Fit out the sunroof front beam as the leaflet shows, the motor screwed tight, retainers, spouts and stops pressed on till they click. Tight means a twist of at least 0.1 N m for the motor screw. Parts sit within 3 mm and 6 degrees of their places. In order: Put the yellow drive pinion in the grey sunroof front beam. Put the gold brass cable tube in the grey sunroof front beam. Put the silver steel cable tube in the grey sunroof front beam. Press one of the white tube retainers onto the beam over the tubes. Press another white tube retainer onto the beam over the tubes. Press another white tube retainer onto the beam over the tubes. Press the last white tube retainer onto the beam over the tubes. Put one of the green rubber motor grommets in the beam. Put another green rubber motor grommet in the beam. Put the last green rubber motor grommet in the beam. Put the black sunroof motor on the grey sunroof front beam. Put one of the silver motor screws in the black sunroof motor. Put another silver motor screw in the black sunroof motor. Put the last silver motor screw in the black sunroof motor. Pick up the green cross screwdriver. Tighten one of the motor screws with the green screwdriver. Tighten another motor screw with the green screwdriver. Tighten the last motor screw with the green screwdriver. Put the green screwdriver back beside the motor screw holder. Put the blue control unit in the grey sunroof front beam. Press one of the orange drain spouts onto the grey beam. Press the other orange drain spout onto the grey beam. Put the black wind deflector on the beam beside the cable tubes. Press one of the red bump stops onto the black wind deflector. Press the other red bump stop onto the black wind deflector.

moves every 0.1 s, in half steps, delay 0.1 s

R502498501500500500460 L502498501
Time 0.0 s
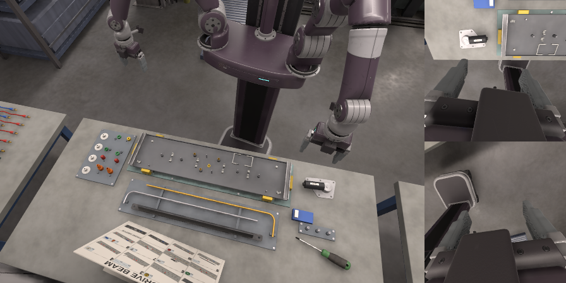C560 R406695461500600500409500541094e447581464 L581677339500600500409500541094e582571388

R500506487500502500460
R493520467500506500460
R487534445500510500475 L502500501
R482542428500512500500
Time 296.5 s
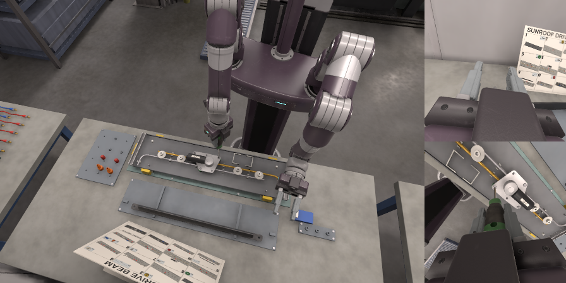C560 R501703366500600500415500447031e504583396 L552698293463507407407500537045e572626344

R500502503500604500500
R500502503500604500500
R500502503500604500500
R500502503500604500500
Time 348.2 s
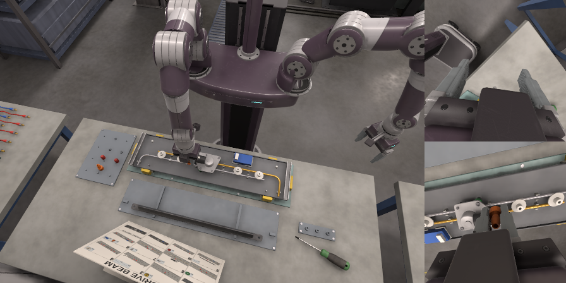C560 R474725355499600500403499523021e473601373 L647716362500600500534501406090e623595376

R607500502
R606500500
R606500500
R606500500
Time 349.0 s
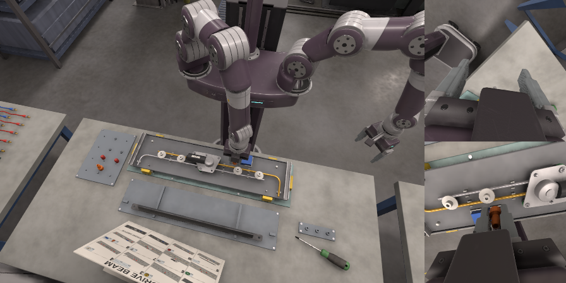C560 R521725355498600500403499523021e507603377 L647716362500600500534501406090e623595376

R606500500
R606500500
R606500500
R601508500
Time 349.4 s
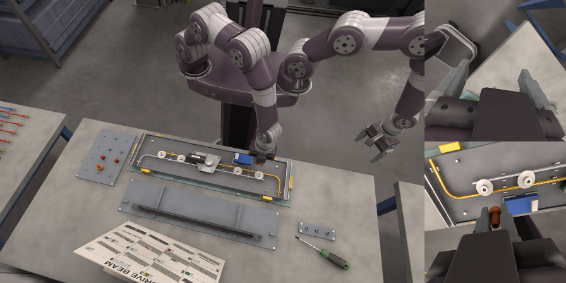C560 R544725355499600500403499523021e520607380 L647716362500600500534501406090e623595376

R597520499
R570538501
R542552502
R519548502
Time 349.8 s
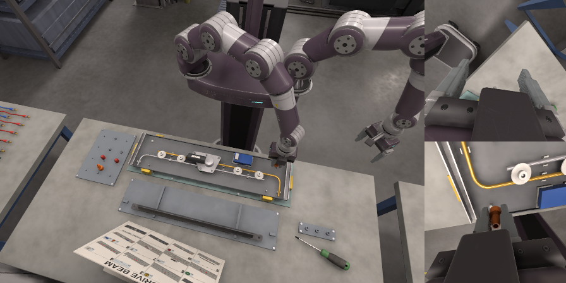C560 R562732355499600500403499523021e531617382 L647716362500600500534500406090e623595376

R503536502
R499518502
R499504502
hold
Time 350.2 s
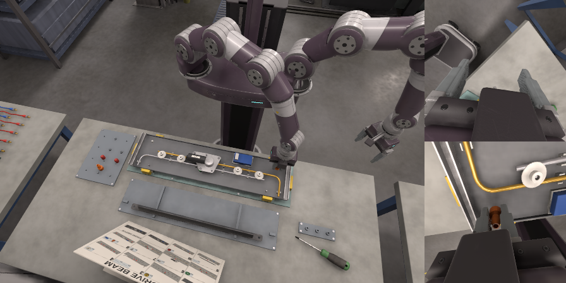C560 R564738355500600500403500523021e533624381 L647716362500600500534501406090e623595376

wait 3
R496498502
hold
hold
R497498500
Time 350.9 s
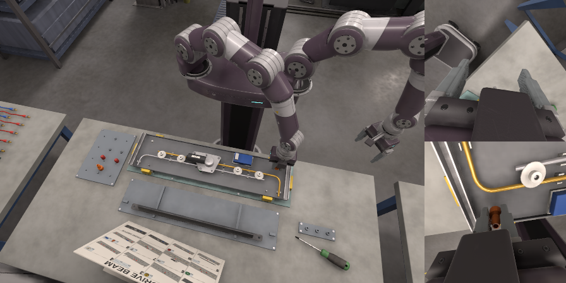C560 R563738355500600500403500523021e533624381 L647716362499600500534501406090e623595376

hold
hold
R503502510
R505506516
R505508516
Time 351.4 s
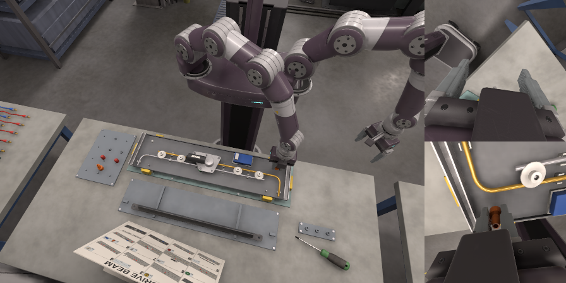C560 R564739355500600500403500523021e533625382 L647716362499600500534501406090e623595376

R503506512
R502506507
R500506503
R499506502
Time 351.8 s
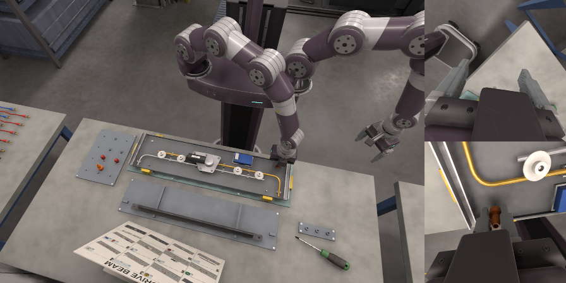C560 R565741358499600500403499523021e534626383 L647716362499600500534501406090e623595376

R499506502
hold
hold
hold
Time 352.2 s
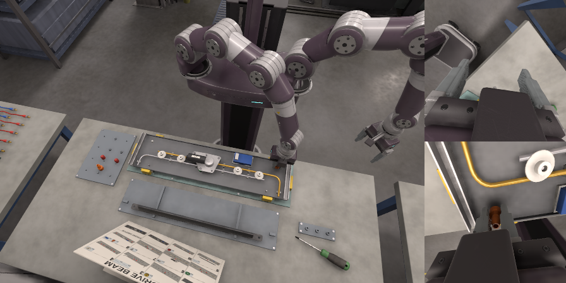C560 R565742358500600500403500523021e535627383 L647716362499600500534501406090e623595376

R497508500
R497516500
R499518502
R499518502
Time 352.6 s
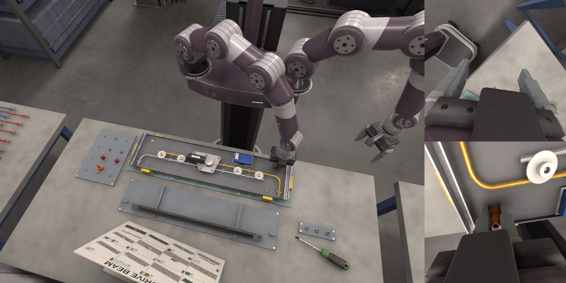C560 R565744358500600500403500523021e535629382 L647716362500600500534500406090e623595376

R499512502
R499506502
R499500502
R499496502
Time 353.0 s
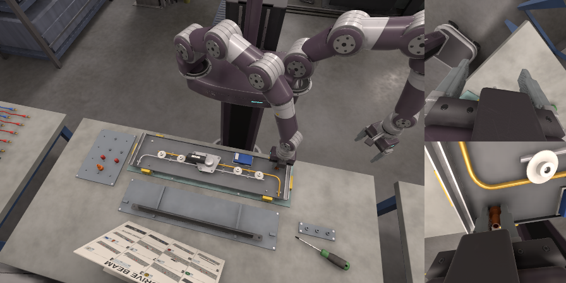C560 R565744358500600500403500523021e535629382 L647716362499600500534500406090e623595376

R499494502
hold
hold
hold
R499498502
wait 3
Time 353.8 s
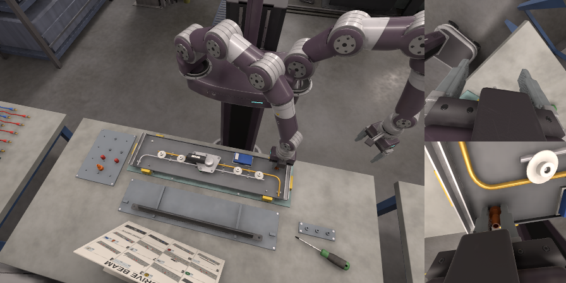C560 R565744358500600500403500523021e535629382 L647716362499600500534501406090e623595376

R499498502500500500510
R499498502500500500508
hold
hold
R496488502
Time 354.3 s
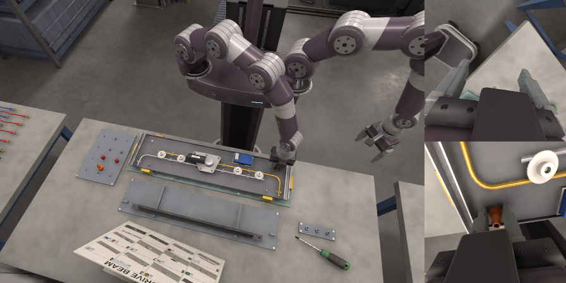C560 R565744358500600500403500523029e535629382 L647716362499600500534501406090e623595376

R496458502
R487434500500500500505
R464426500
R437434500
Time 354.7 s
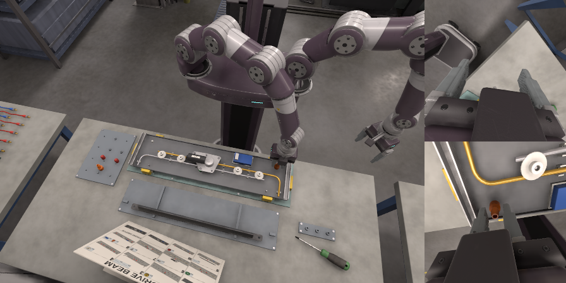C560 R564736357500600500403500523033e533621383 L647716362499600500534501406090e623595376

R410462499
R394486497
R390496496
R391500497
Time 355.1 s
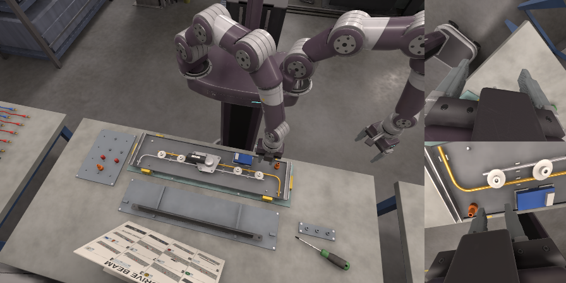C560 R546727357501600500403501523034e522609381 L647716362499600500534501406090e623595376

R391500497
R392498500
R392498500
R390500499
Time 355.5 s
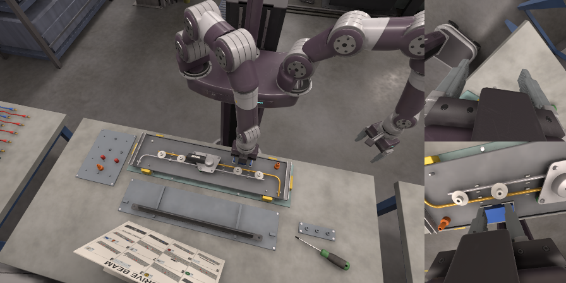C560 R523727355501600500403501523034e509604377 L647716362499600500534501406090e623595376

R392500500
R390500502
R390500502
R393498501
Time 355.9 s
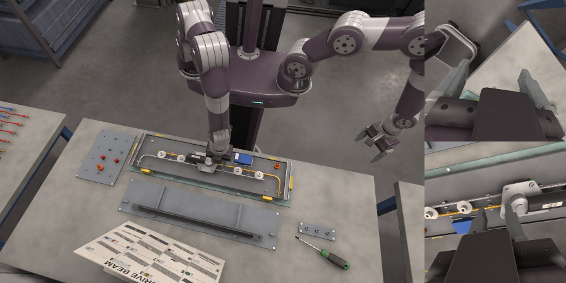C560 R499727354500600500403500523034e493603373 L647716362499600500534501406090e623595376

R390498502
R389498503
R391500504
R391500504
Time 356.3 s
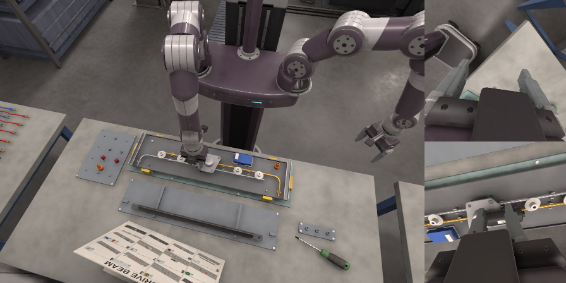C560 R475727354500600500403500523034e475602371 L647716362499600500534501406090e623595376

R391498504
R390498506
R390500506
R390500509502500501500
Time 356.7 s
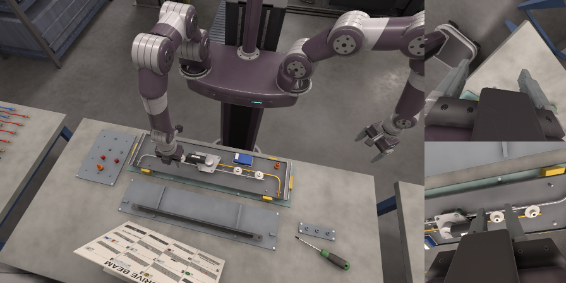C560 R452727354500600500403500523034e458603373 L647716362499600500534501406090e623595376

R390500509
R390500509
R391498510
R391498510
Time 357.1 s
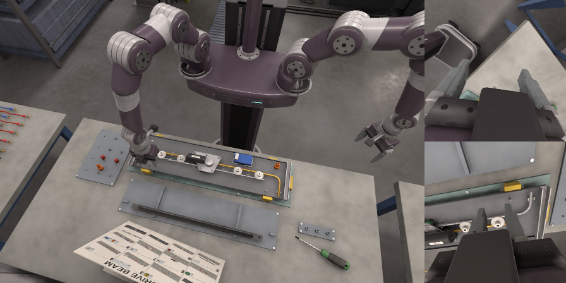C560 R428727355501600500403501523034e442605378 L647716362499600500534501406090e623595376

R390500512
R392500513
R392500513
R390500512
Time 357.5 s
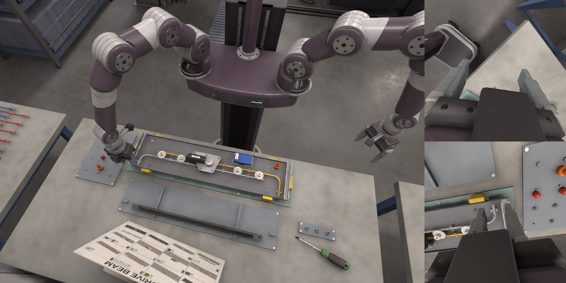C560 R404727357501600500403501523034e429610383 L647716362499600500534501406090e623595376

R392500513
R393502514
R395510512
R407524512499502502500
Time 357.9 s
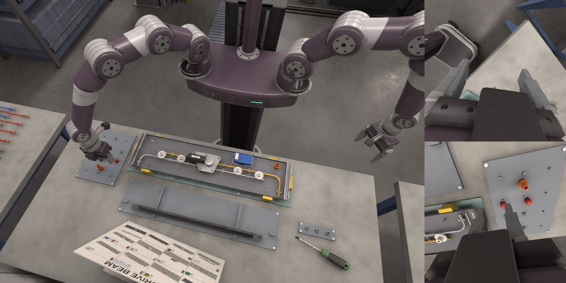C560 R381727359501600500403501523034e419619387 L647716362499600500534501406090e623595376

R436544508
R464554505
R485546503
R496530502
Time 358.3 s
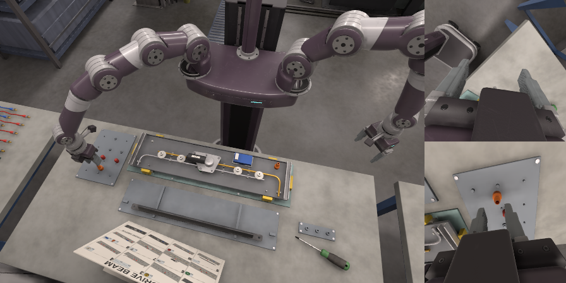C560 R366736360501600500403501524034e412636390 L647715362500600500534500406090e623595376

hold
hold
hold
hold
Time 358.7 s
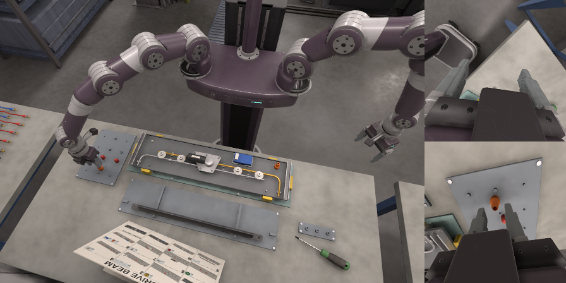C560 R365739360500600500403500524034e411639390 L647716362500600500534501406090e623595376

hold
R502500501
R503500502
hold
hold
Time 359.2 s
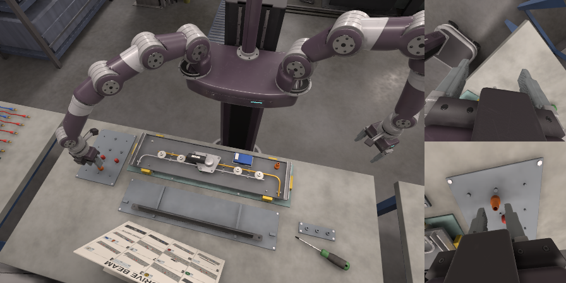C560 R366740361500600500403500524034e412639390 L647716362500600500534501406090e623595376

R502518501
R502538501
R500544503
R499538502
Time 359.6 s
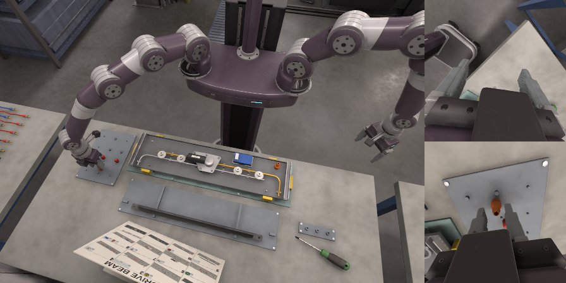C560 R366745361500600500403500524034e412644389 L647716362500600500534501406090e623595376

R499530502
R502522501
R502510501
hold
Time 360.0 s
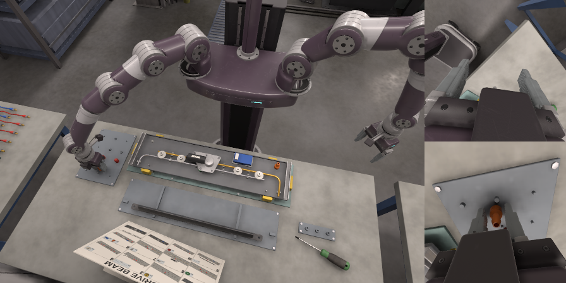C560 R366752361500600500403500524034e412651390 L647715362500600500534500406090e623595376

R499498502
R499498502500498500466
hold
hold
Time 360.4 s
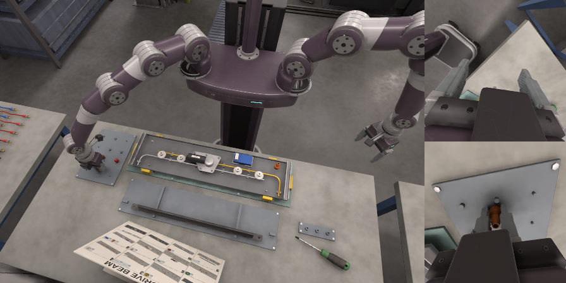C560 R366752360500600500403500523021e412652390 L647716362500600500534501406090e623595376

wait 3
R500476503
R502452501
R502428501
R505412504
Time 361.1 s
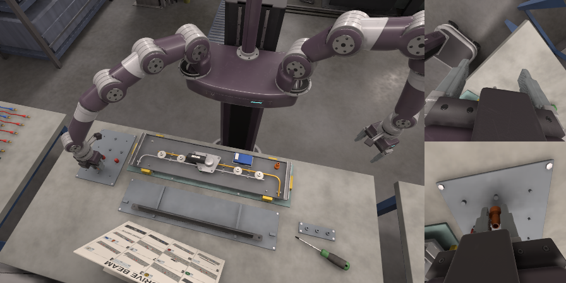C560 R366747360500600500403500523021e412646390 L647715362500600500534500406090e623595376

R519408512
R534416521
R559442535501500498500
R579472545
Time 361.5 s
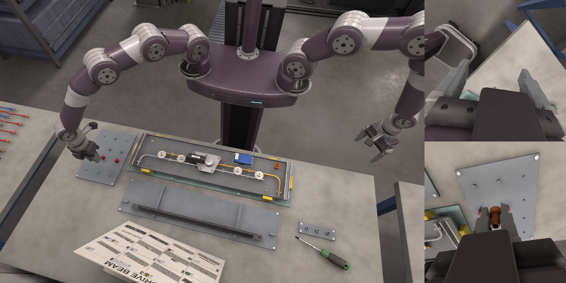C560 R369729363499600499403499523021e414625391 L647716362500600500534500406090e623595376

R588490550
R589496551
R588498550
R588500553
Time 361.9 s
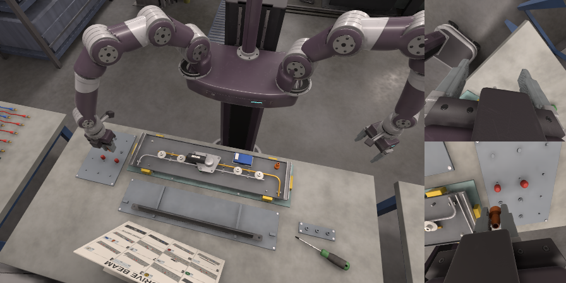C560 R387725373499600500403499523021e420610394 L647716362500600500534500406090e623595376

R588500553
R585498550
R574498542
R560500533
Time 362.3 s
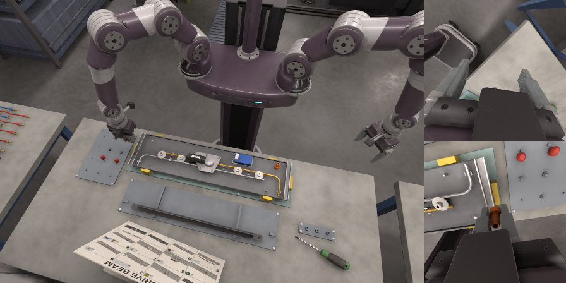C560 R406725384499600500403499523021e427603397 L647716362500600500534500406090e623595376

R543500526
R529500518
R514500511
R502500504500502500500
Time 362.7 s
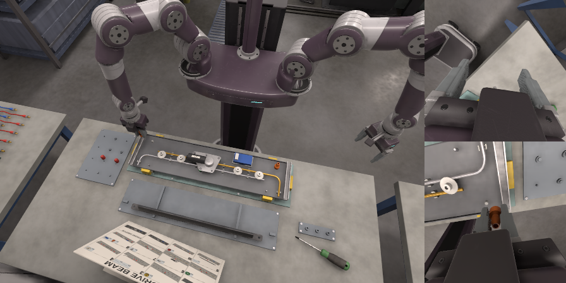C560 R417725389499600500403499523021e430600399 L647716362500600500534500406090e623595376

hold
hold
hold
R502498501
B500503500
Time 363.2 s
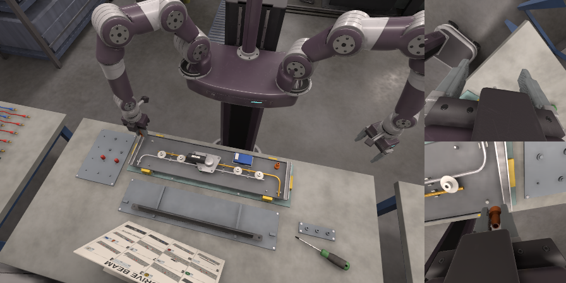C560 R417725390499600500403499524021e430600399 L647716362500600500534500406090e623595376

B500511500
B501517501
B501514501
hold
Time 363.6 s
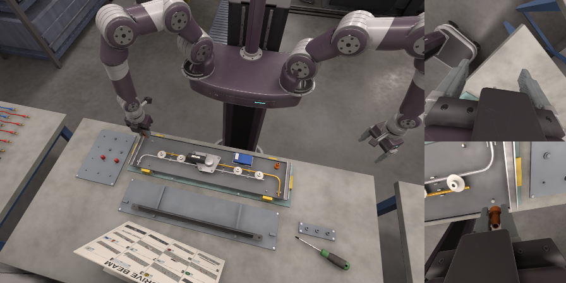C560 R422725388500600500403499524021e434600397 L651715361500600500534500406090e627595375

hold
hold
hold
hold
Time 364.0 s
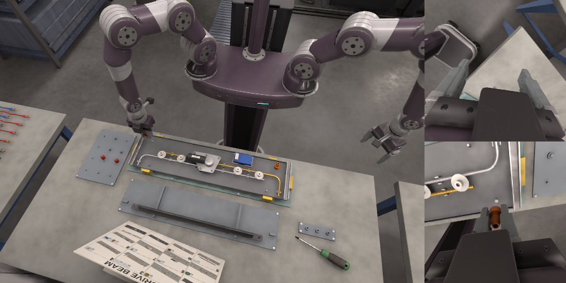C560 R422725388500600500403500524021e435600397 L652715361500600500534500406090e629595375

hold
hold
hold
R496500502
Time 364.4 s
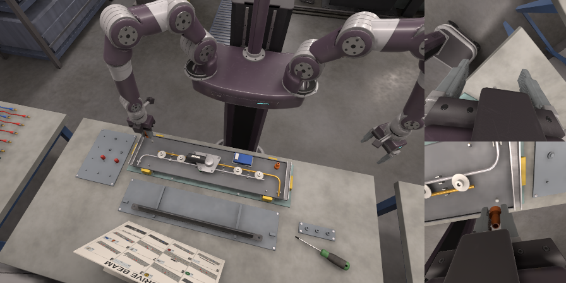C560 R423725388499600500403499524021e436600397 L653716360499600500534501406090e629595375

hold
R499510502
R499530502
R498544503
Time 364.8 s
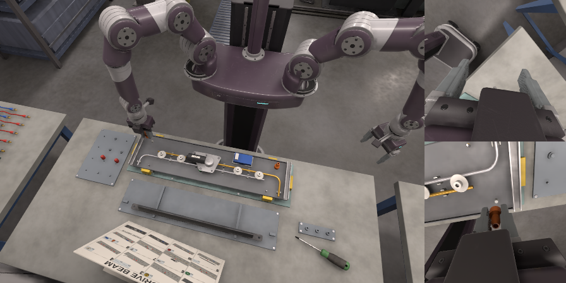C560 R422727388499600500403499524021e435601397 L652716361500600500534500406090e629595375

R496546502e485544496 Le501500498
R497542500497500500500e494540498 Le502500497
R500530500e497530500
R500516503e500518500 Le500502500
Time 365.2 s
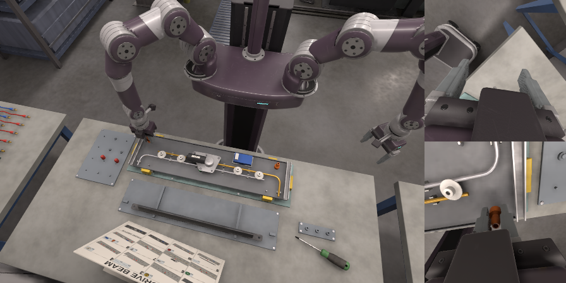C560 R422737388500600500403500524021e432610395 L652716360500600500534501406090e629595375

R500506503
R499500502500500500500
hold
hold
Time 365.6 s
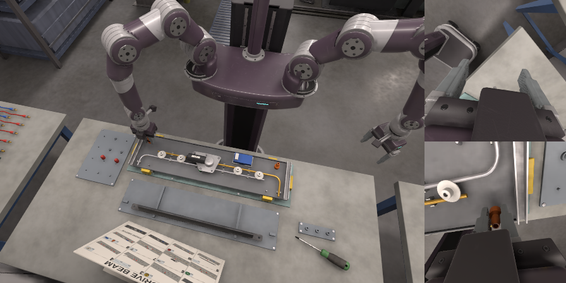C560 R422739388500600500403500523021e432613395 L652716361500600500534500406090e629595375

R501504508
R502508514
R502508514e504508511 Le501500498
R503506512e509508512 Le502500497
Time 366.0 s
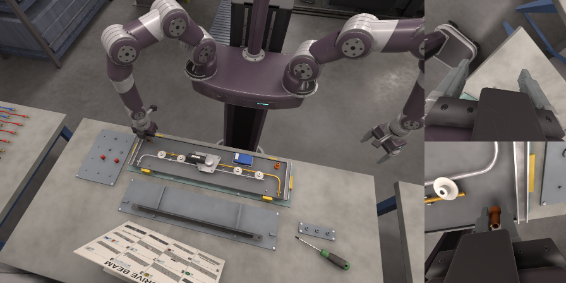C560 R422740390500600500403500523021e431614396 L652716360500600500534501406090e629595375

R502506507e505508506
R500508503e503508502 Le500502500
R499508502e505510504 Le501500498
R499506502e505508504 Le502498497
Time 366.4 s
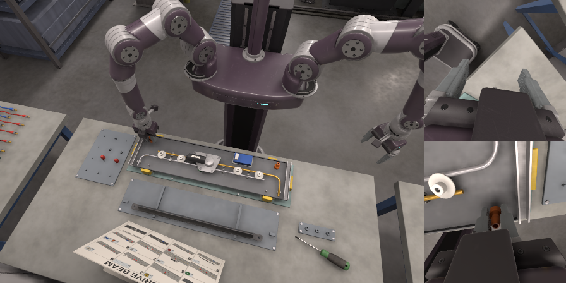C560 R423742391500600500403500523021e432616398 L652716360500600500534500406090e629595375

R500504500
hold
hold
R499508502
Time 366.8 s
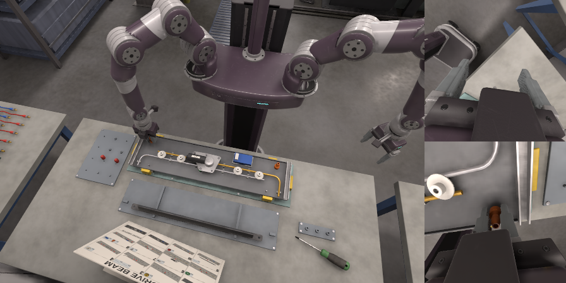C560 R423742391500600500403500523021e433617398 L652716361500600500534500406090e630595374

R499516502
R500518500e503520502 Le501500498
R500518500
R497514500
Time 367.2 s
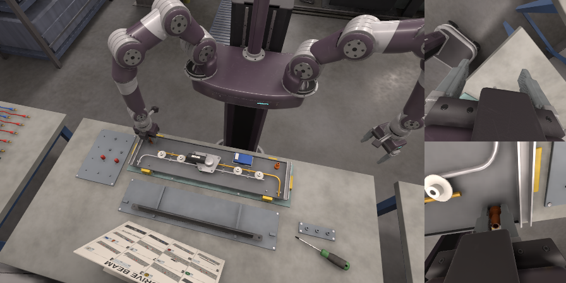C560 R423744391500600500403500523021e433619398 L653716361499600500534500406090e630595374

R497508500
R499502502
R500498500
R500496500
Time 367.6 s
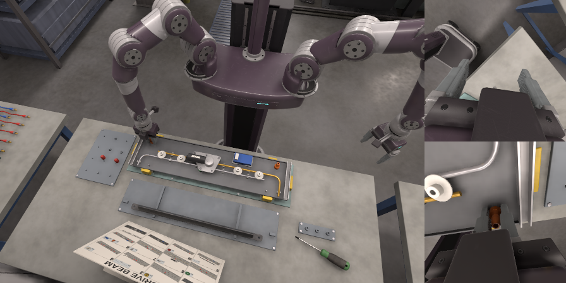C560 R423744391500600500403500524021e434619398 L652716360500600500534501406090e630595374

hold
hold
R502498501
hold
hold
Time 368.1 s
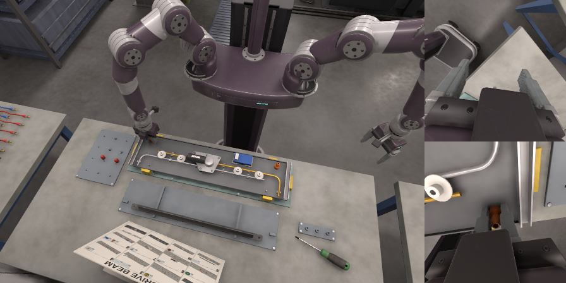C560 R423744391499600500403500523021e434618398 L652715361500600500534500406090e630595374

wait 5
R500498500500500500510 L475502486500522500460
R500496500500500500507 L446504471500546500460
R500480500 L423504459500564500460
R498464499500498500500 L411506452499574502482
